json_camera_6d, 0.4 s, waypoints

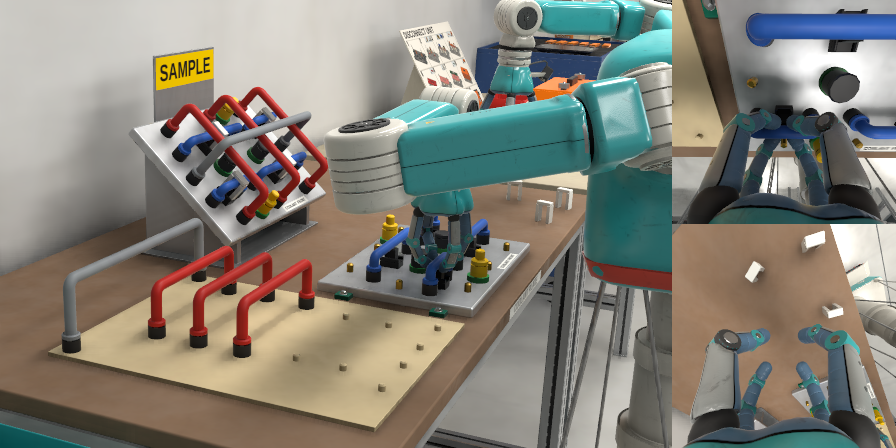R 322 -170 1843, -3 96 28, -19 27 -94, 45, tips 0 -29 123, 29 0 123, 0 30 123, -30 0 123. L 145 54 1397, -3 96 27, -37 -26 89, 15, tips 0 13 121, 14 0 121, 0 -15 121, -15 0 121. Base. Camera 477, 3 -96 -27
{"right": {"position": [0.322, -0.170, 1.843], "rotation": [0.981, 0.084, -0.174, -0.190, 0.267, -0.945], "gripper": 0.045, "thumb": [0.000, -0.029, 0.123], "index": [0.029, 0.000, 0.123], "middle": [0.000, 0.030, 0.123], "ring": [-0.030, 0.000, 0.123]}, "left": {"position": [0.145, 0.054, 1.397], "rotation": [-0.929, 0.071, -0.363, -0.368, -0.264, 0.891], "gripper": 0.015, "thumb": [0.000, 0.013, 0.121], "index": [0.014, 0.000, 0.121], "middle": [0.000, -0.015, 0.121], "ring": [-0.015, 0.000, 0.121]}, "base": [0.000, 0.000, 0.000]}

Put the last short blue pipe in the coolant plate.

{"right": {"position": [0.321, -0.170, 1.844], "rotation": [0.981, 0.084, -0.174, -0.190, 0.267, -0.945], "gripper": 0.045, "thumb": [0.000, -0.028, 0.123], "index": [0.029, 0.000, 0.123], "middle": [0.000, 0.030, 0.123], "ring": [-0.029, 0.000, 0.123]}, "left": {"position": [0.145, 0.051, 1.396], "rotation": [-0.929, 0.072, -0.363, -0.369, -0.263, 0.892], "gripper": 0.000, "thumb": [0.000, -0.009, 0.104], "index": [-0.015, 0.003, 0.099], "middle": [-0.002, 0.016, 0.098], "ring": [0.018, 0.002, 0.095]}, "base": [0.000, 0.000, 0.000]}
